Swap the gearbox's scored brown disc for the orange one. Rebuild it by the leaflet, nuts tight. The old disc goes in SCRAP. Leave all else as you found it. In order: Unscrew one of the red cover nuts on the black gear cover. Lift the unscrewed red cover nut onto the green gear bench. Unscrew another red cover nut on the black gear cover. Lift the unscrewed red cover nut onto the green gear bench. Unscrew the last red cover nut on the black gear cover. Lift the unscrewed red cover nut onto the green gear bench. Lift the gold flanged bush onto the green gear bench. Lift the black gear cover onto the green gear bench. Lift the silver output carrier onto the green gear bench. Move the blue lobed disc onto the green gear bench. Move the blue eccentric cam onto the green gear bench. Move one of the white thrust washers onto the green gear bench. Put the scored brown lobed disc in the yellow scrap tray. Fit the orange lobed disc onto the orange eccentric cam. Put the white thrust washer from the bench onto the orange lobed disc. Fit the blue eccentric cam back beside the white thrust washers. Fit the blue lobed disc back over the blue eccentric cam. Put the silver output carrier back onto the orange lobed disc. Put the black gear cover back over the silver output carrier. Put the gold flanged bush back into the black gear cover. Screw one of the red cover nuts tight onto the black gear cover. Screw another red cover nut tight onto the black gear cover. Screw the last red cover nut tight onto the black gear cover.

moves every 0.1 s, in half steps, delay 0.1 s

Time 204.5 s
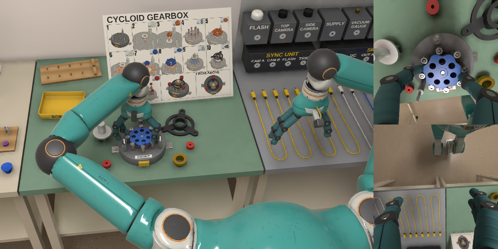C546 R584719453500600500401500487126t500425646i512574647m488574647e649697463 L474756480497600499599503488076t500551645i512470647m488447647e433708420

Lt500497500
Lt500496500i500511497
Li500510497
L502498499t500494501
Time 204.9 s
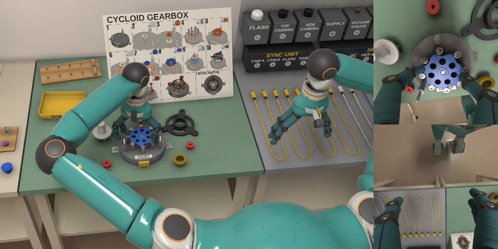C546 R584719453500600500401500487126t500425646i512574647m488574647e649697463 L474756480497600499599503488076t500552645i512472647m488447647e433708419

L502488499t500493501i500509497
L500478500t500492502i500510497
L500482500t500491502
hold
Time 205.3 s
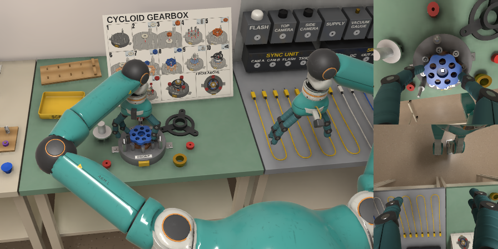C546 R584719453500600500401500487126t500425646i512574647m488574647e649697463 L474753480497600500599503488076t500552646i512471647m488447647e433707420

hold
hold
L500472500
L505446502500494500500
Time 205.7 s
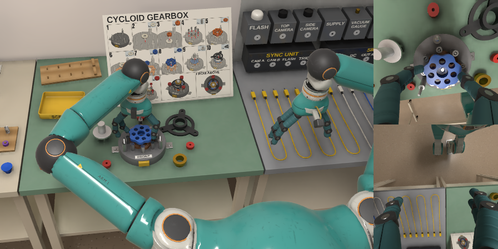C546 R584719453500600500401500487126t500425646i512574647m488574647e649697463 L474752480497600499599503488076t500552647i512470647m488447647e433707420

L527444520502468499500
L550458536500438500500
L571478550500422500500e556478562
L580492557500416500500e565478565
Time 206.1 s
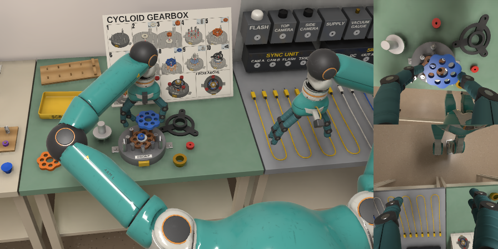C546 R584719453500600500401500487126t500425646i512574647m488574647e649697463 L481742486498600499598502520076t500552647i512470647m488447647e439704426

L582498558500414500500e572484565
L582502557500414500500e574488559
L576516552502416499500
L565532546503420501500
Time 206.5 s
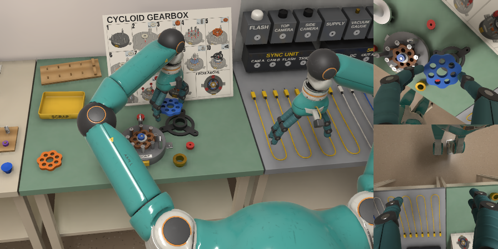C546 R584719453500600500401500487126t500425646i512574647m488574647e649697463 L499742498499600497566503575076t500552647i512470647m488447647e455700440

L536556527501446502500
L512572508500476500500
L500574500
L499564498
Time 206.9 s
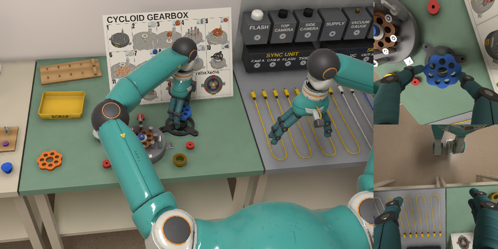C546 R584719453500600500401500487126t500425646i512574647m488574647e649697463 L506755503499600496537504593076t500552647i512470647m488447647e461704446

L500544500502500499500
L500524500
L499510498
hold
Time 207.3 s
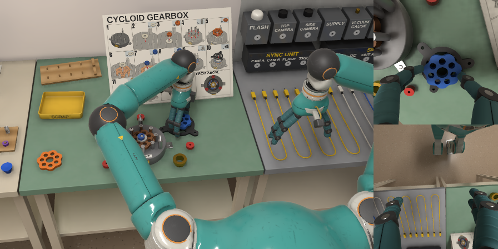C546 R584719453500600500401500487126t500425646i512574647m488574647e649697463 L506763503499600497537503593076t500552647i512470647m488447647e459708447

L498500501
hold
Lt500499499i500502500
Li500501500
Lt500501500i500499500m500499500
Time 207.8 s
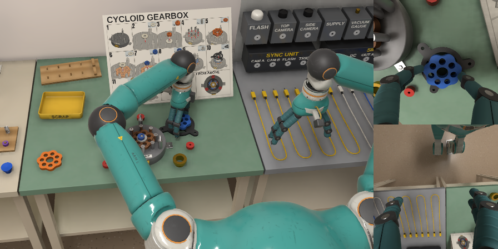C546 R584719453500600500401500487126t500425646i512574647m488574647e649697463 L506763503499600497537503593077t500552646i512469647m488447647e459708447

L500498500t500502501i500499500m500497500
Lt500503501i500497500m500496500
L502496499t500504500i500496500m500495500
L500492500i500486500m500495500
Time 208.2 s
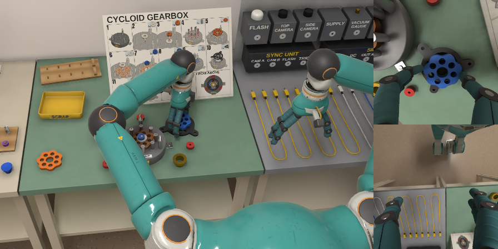C546 R584719453500600500401500487126t500425646i512574647m488574647e649697463 L506763503499600497537503593082t500555647i512467647m488444647e459708447

L500474500t500500499i500480500m500499500
L500462500t500498499m500502500
L502472499m500505500
hold
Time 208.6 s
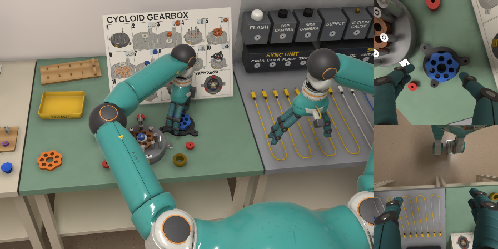C546 R584719453500600500401500487126t500425646i512574647m488574647e649697463 L506757503499600497537503593092t500555646i512449647m488442647e460706446

Lm500503500
Lm500502500
L500496500t500495500i500503500m500503500
L500480500t500489500i500511500m500511500
L500460500t500489500m500511500e510476498
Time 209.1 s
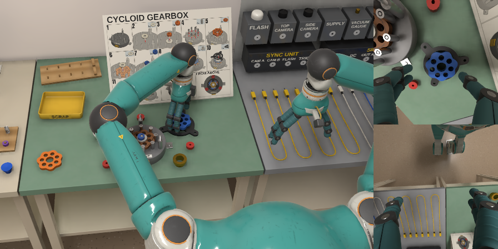C546 R584719453500600500401500487126t500425646i512574647m488574647e649697463 L506757503499600497537503593090t500554646i512447647m488446647e460706446

L500442500t500492500i500511500m500511500
L494436496500498500500t500495500i500511500m500512500
L474450482500492500500i500512500m500512500
L452470465500482500500t500496500i500512500m500512500
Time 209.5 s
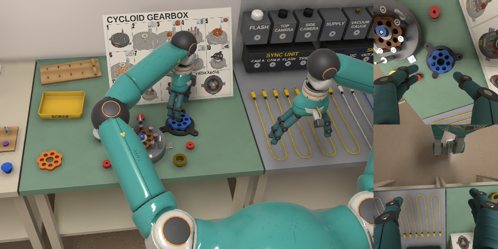C546 R584719453500600500401500487126t500425646i512574647m488574647e649697463 L506745503499600497537503593066t500543646i512460647m488459647e462700445

L438488455502472499500t500491500i500512500m500512500
L435496452502464499500t500488500i500513500m500512500
L435500452502460499500t500488500i500511500m500512500
L435502452500460500500t500488500i500506500m500506500
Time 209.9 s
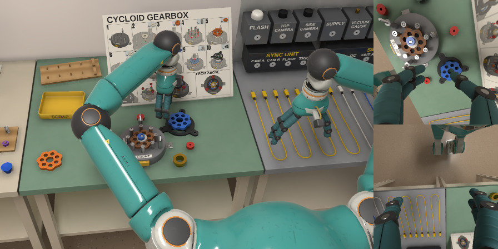C546 R584719453500600500401500487126t500425646i512574647m488574647e649697463 L493741494500600498517502598044t500535646i512474647m488473647e450699436

L435504454500466500500t500494499i500502499m500501499
L440510456500472500500t500493498i500507498m500506498e457500444
L458528469500482500500t500496500i500502500m500502500e469504458
L479542484500492500500t500495499i500504499m500504499
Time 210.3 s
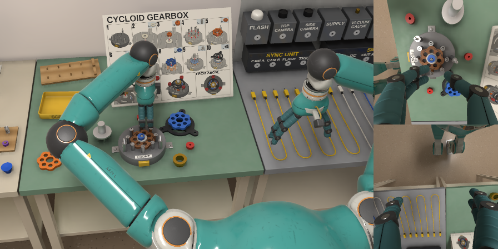C546 R584719453500600500401500487126t500425646i512574647m488574647e649697463 L479742484500600500491500600027t500524645i512480646m488479646e439700423

L492542495t500488496i500508497m500508497
L497530499t500499500i500501500m500501500
L500516500t500493498i500505499m500505499
Lt500505503i500494502m500495502
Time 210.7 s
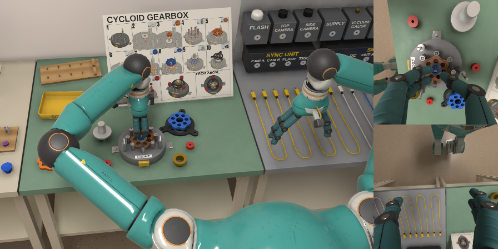C546 R584719453500600500401500487126t500425646i512574647m488574647e649697463 L476751482500600500487500599012t500515643i512487645m488486644e435702420

Lt500503502
hold
Lm500498501
hold
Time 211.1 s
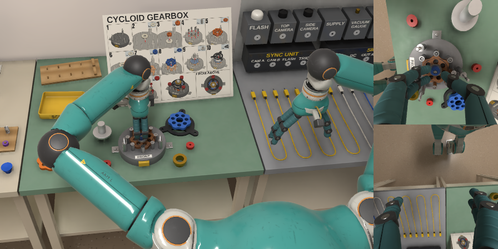C546 R584719453500600500401500487126t500425646i512574647m488574647e649697463 L476751482500600500487500599020t500519645i512482646m488482646e435702420

hold
L502508499
L502516499
L502514499
L500510500
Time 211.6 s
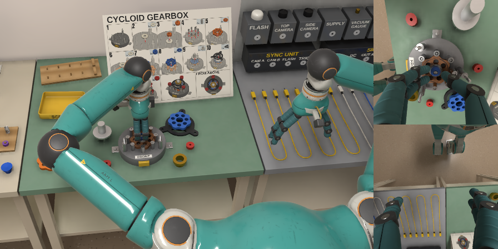C546 R584719453500600500401500487126t500425646i512574647m488574647e649697463 L477753482500600499487501599021t500519645i512481646m488481647e435703420

hold
hold
hold
Lt500495500i500505500m500505500
hold
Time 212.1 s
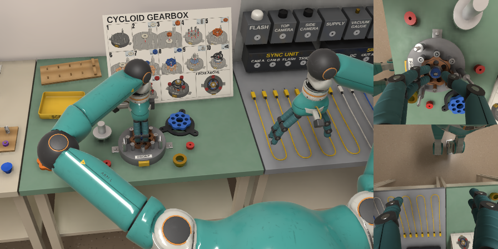C546 R584719453500600500401500487126t500425646i512574647m488574647e649697463 L477754482500600500487501599021t500519645i512481646m488481647e435703420

Lt500495500m500505500
Lt500495500i500505500m500505500
Lt500500499i500505500m500505500
Lt500501500i500505500m500505500
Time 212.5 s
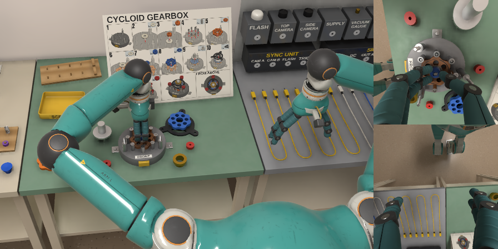C546 R584719453500600500401500487126t500425646i512574647m488574647e649697463 L477754482500600500487500599011t500515646i512486646m488486647e435703420

Li500505500m500506500
Li500505500m500500499
Lt500499500i500501500m500501500
Lt500494498i500504498m500505498
Lt500493497i500505497
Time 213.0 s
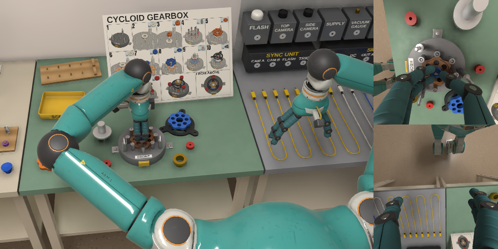C546 R584719453500600500401500487126t500425646i512574647m488574647e649697463 L477754481500600499487501599008t500516646i512491647m488490647e435703420

Lt500493497m500506497
Lt500495498i500506497m500506497
L501498502t500495498m500506497
L501492502t500494498i500507497m500507497
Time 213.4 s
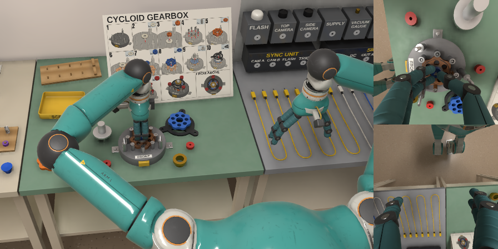C546 R584719453500600500401500487126t500425646i512574647m488574647e649697463 L477754481500600499487501599003t500511644i512491646m488491646e435703420

L501484502t500493497i500508497m500508497
L501478502
L501470502t500492496i500509496m500509496
L500458500t500490496i500509496m500509496
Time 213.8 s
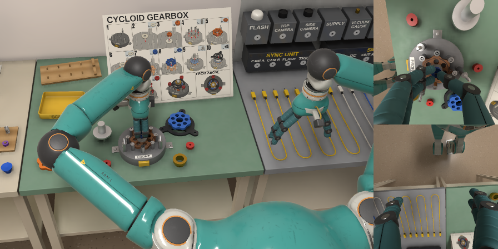C546 R584719453500600500401500487126t500425646i512574647m488574647e649697463 L477751482500600500487500599002t500511644i512492646m488492646e435703420

L495450487t500489495i500509496m500509496
L487452466501496502500i500510496m500510496
L475466445500490500500t500488494i500510495m500511495
L468484429500486500500
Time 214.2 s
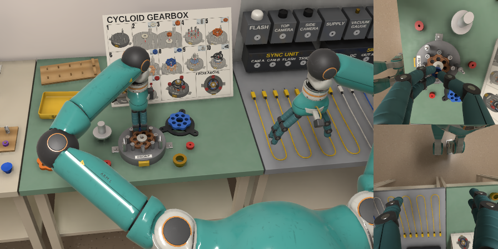C546 R584719453500600500401500487126t500425646i512574647m488574647e649697463 L476741478500600500486500599002t500512645i512492646m488493646e435700418

L466502423498482501500
L467516425498478501500
L471534436500478500500
L479552450499482498500
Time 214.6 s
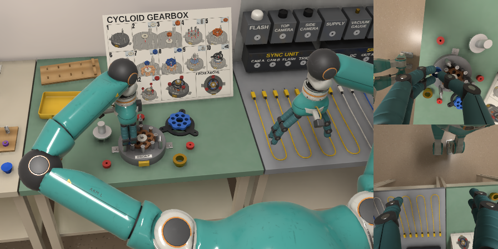C546 R584719453500600500401500487126t500425646i512574647m488574647e649697463 L468741462500600500473500596002t500512645i512492646m488493646e428703403

L486564469497486499500
L492570486498492501500
L498568494
L499560498
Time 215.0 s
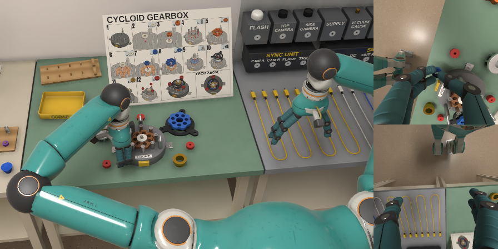C546 R584719453500600500401500487126t500425646i512574647m488574647e649697463 L465754455500600500463500593002t500512645i512492646m488493646e424707393

L500548500
L500530500
L500514500
L500506500
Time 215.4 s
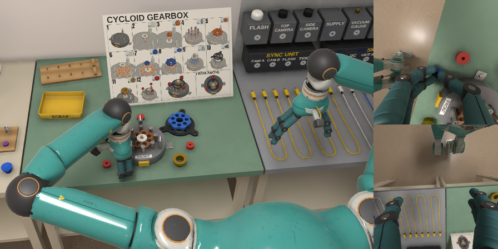C546 R584719453500600500401500487126t500425646i512574647m488574647e649697463 L465765454500600499463501593002t500512645i512492646m488493646e423709392

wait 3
Lt500489495i500508496m500508496
L500498500t500498498i500498499m500498499
L501496502t500509500i500488500m500487500
L501496502t500513501i500484501m500484501
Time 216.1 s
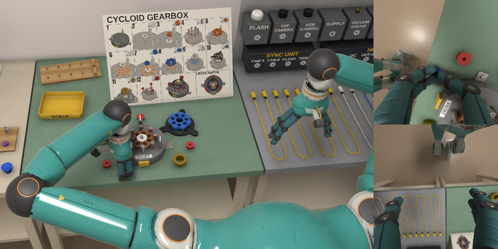C546 R584719453500600500401500487126t500425646i512574647m488574647e649697463 L465765454500600499463500593002t500512644i512492646m488493646e423709392

L500496500t500514502i500485501m500485501
L500492500t500507501i500492501
L500480500
L500464500m500499500
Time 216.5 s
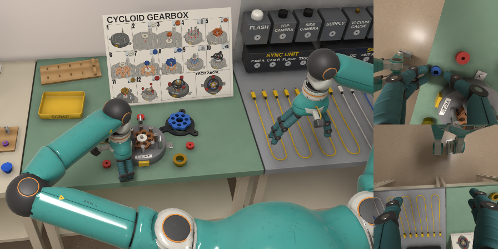C546 R584719453500600500401500487126t500425646i512574647m488574647e649697463 L465764454500600499463500593030t500525645i512477646m488477647e424708392

L500448500
L500436500
L500434500
L502436506e508482514
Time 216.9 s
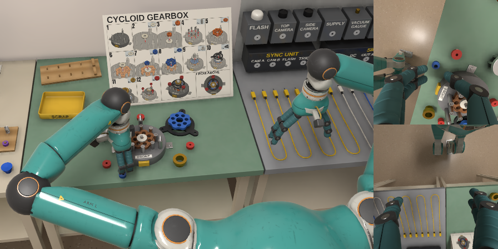C546 R584719453500600500401500487126t500425646i512574647m488574647e649697463 L465753454500600500463500593031t500525645i512476647m488476646e424707393

L513448527500504500500e512478532
L522464547500512500500e520476552
L528484562498518501500e524480564
L530496568500520500500e528486567
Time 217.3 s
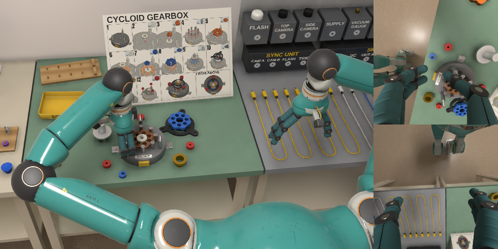C546 R584719453500600500401500487126t500425646i512574647m488574647e649697463 L467742460500600500467500594031t500525645i512476647m488476646e427703400

L531500570500522500500
L532502567500522500500
L529514560502516499500
L523528549502510499500
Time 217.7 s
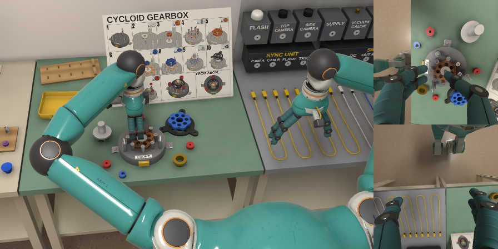C546 R584719453500600500401500487126t500425646i512574647m488574647e649697463 L474741475500600498482502598031t500525645i512476647m488476646e434700415

L511540528503506501500
L503546507
L499540498
L499528498
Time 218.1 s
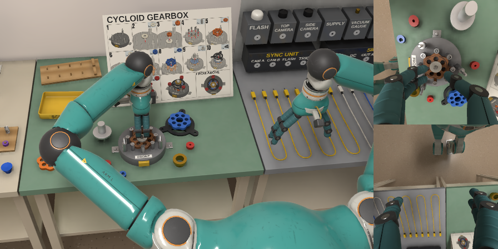C546 R584719453500600500401500487126t500425646i512574647m488574647e649697463 L477750482500600500488500599031t500525645i512476647m488476646e436702420

L500516500
hold
hold
hold
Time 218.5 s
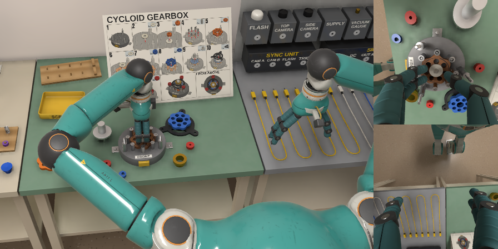C546 R584719453500600500401500487126t500425646i512574647m488574647e649697463 L477754481500600500487500599031t500525645i512476647m488476646e435704420

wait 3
L498508501
L498516501497500499500
L500516500
L501510502
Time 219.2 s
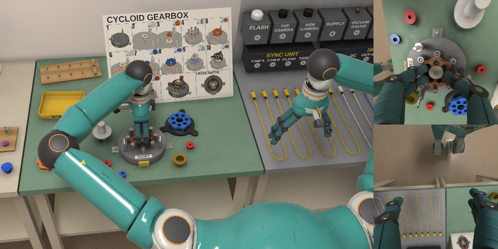C546 R584719453500600500401500487126t500425646i512574647m488574647e649697463 L477756481500600499487501599031t500525645i512476647m488476646e435704420

hold
hold
L500502500t500496500i500504500m500504500
Lt500488500i500512500m500512500
Li500512500
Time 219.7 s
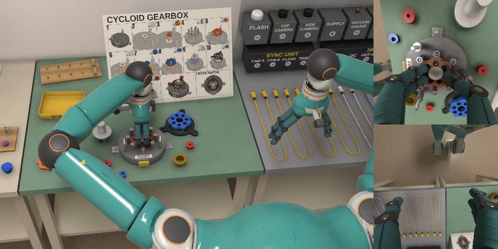C546 R584719453500600500401500487126t500425646i512574647m488574647e649697463 L477756482500600499487501599029t500523645i512477647m488478647e435705421

Lt500495499i500504499m500504499
L499504498500500500500t500493498i500506498m500505498
Lt500494498i500506498m500505498
Lt500493498i500507498m500506499
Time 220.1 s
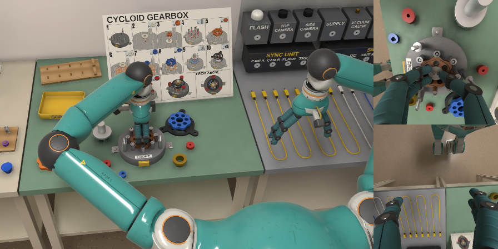C546 R584719453500600500401500487126t500425646i512574647m488574647e649697463 L477757482500600499488501599011t500514645i512486646m488486646e435705420

Lt500493498m500506499
Lt500492497i500506498m500507498
Li500507498
Lt500491496i500508497m500508497
Lt500491496m500508497
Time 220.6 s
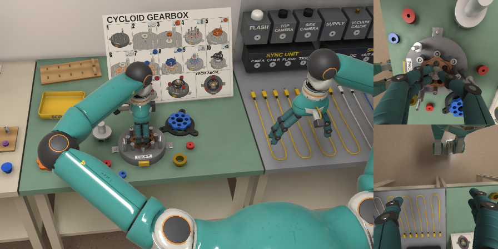C546 R584719453500600500401500487126t500425646i512574647m488574647e649697463 L477757481500600499488501599008t500513645i512488646m488487646e435705420

Lt500490496i500508497m500509497
L501494502
L500486500t500488494i500509496m500510496
L498478501
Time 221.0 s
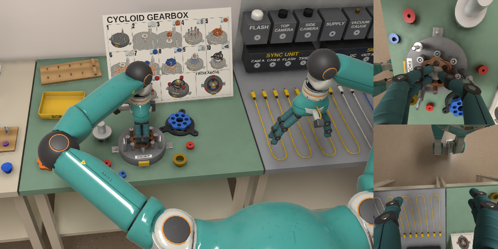C546 R584719453500600500401500487126t500425646i512574647m488574647e649697463 L477756481500600499488501599008t500513645i512488646m488487646e435705421

L498470501t500487494i500511496m500512496
L501450502t500486493m500513495
L493436498t500485493i500512495e507476497
L457448489500496500500e493482475
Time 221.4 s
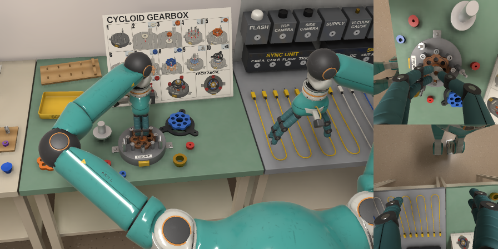C546 R584719453500600500401500487126t500425646i512574647m488574647e649697463 L477747482500600499488501599008t500512644i512488646m488487647e436703421

L417468480500490500500t500484492i500513494m500514494
L396486475500484500500
L392498475500480500500t500483491i500514493m500515493
L396516474500478500500
